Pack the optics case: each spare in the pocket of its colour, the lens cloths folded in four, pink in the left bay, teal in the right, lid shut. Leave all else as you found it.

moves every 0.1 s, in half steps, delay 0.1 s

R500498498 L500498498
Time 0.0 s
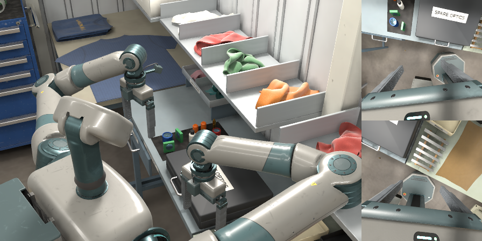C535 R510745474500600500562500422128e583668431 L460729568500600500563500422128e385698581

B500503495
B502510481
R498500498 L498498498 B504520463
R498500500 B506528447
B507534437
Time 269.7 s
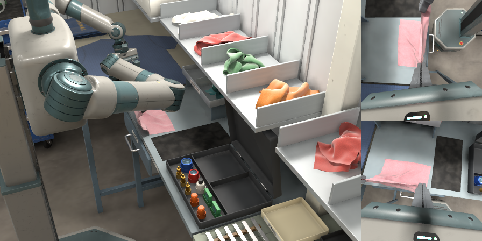C535 R456768650540591515535500406001e485702576 L437768696516595473414500450002e352662718

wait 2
R496500497500498502500 L494504497
R494504497497496506500 L491512494
R493510495496492511500 L483522493
R491516494493490517500 L479530490
R489520494492486521500 L476536489
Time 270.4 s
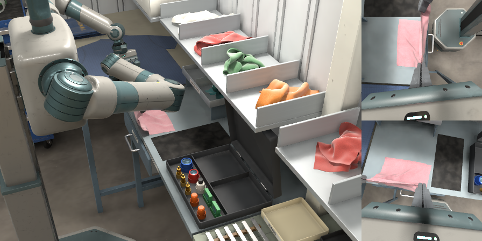C535 R455769650536592514537500407001e485703575 L436770695516595473414500450002e352663718

R489520494490486523500 L474538489
R493520495490484523500 L479538490
R500520498490486521500 L489536494
R514518503493490515500 L510528502
R527514509496494509500 L527516509
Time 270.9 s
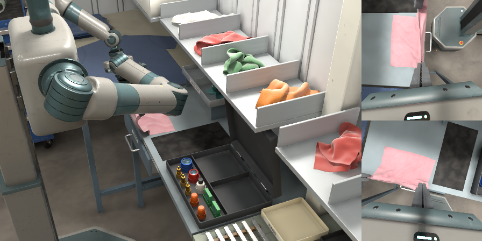C535 R454773650522597511545500411001e488705572 L432778694516595473414500450002e353665718

R536510513e511490498 L542506514
R540508513 L550500517
R542508514 L552500518
R543508512 L550500517
R544510514 L548504517e540530503
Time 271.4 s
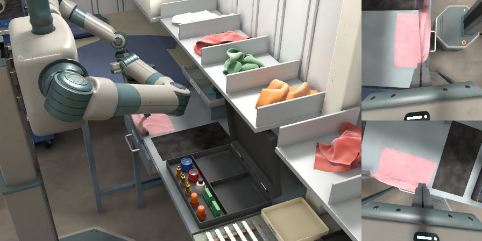C535 R461775653518598510547500412001e489703571 L440780697516595473414500450002e358671718

R544514514 L548506517
R542516514 L544510516
R540520513 L540512513
R538522513 L538512513
R538522513 L539514511
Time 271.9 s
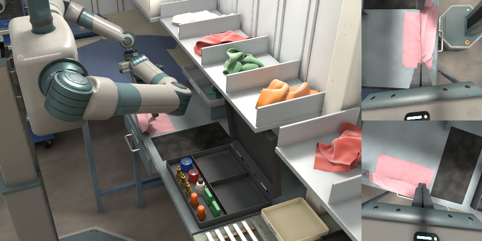C535 R469779656518598510547500412001e490703571 L449782700515595473414500450002e365676719

R538522513 L537514511
R539522511 L537516511
R537524511502502498500 L534516512
R535526510502506498500 L531516510
R531526510503510496500 L527518509
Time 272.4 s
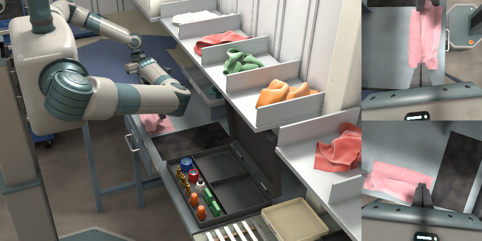C535 R477784658518598510546500411001e489704571 L456785703516595473414500450002e371682718

R527526509503514496500 L523518506
R525526507503516496500 L521518506
R523526506503516496500 L519518506
R520522504501514496500 L516516503
R514518503501510496500 L512512502
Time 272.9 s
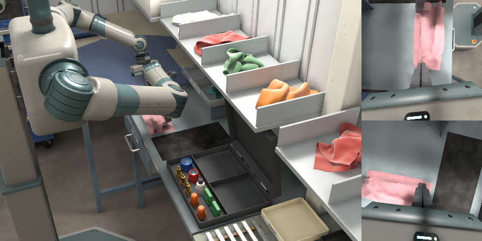C535 R482789660521597509538501408001e485706573 L461789705516595473414500450002e375686717

L508506501
R504504499500504498500
hold
hold
hold
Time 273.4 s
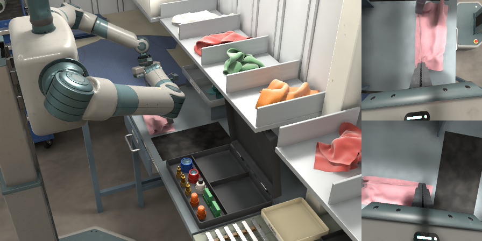C535 R484791661523597508534500406001e484707574 L462790705516595473414500450002e376687717

R498504498 L498504500
R499508496e497500504 L498508500
R499508496e497500504 L498508500
Re497498504
hold
hold
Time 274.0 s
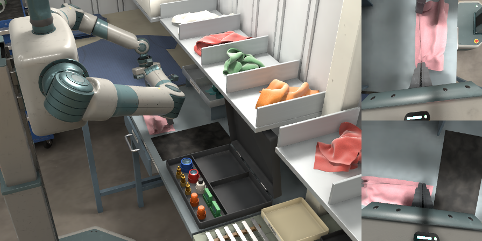C535 R483793661523597508534500406001e484707574 L462792705516595473414500450002e377688717

hold
hold
hold
R500498498500500500523 L498498498500500500518
hold
R498498498 L498498498
